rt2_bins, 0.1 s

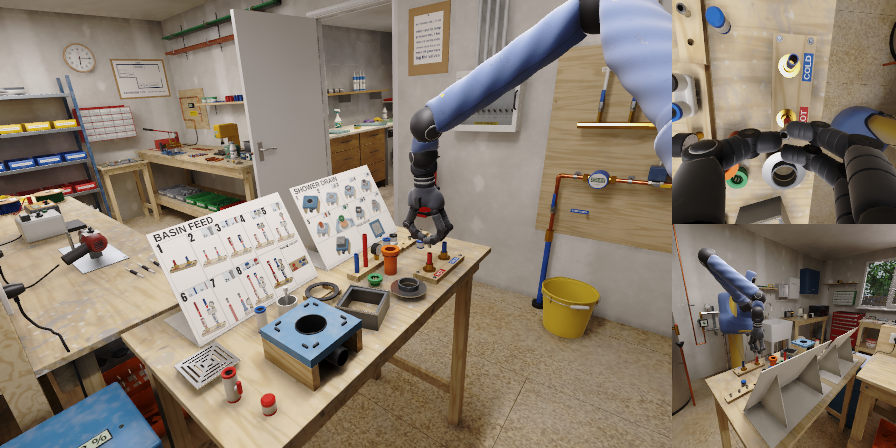R 257 -862 111, -6 2 -100, -64 77 6, 0, tips 0 -14 158, 15 12 159, -15 7 158. Base. Camera 639 89 560, -10 -93 -35, -99 14 -7

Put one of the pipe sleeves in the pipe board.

0 128 130 125 128 128 128 255 128 129 128 128 128 128 128 127 128 128 128 128
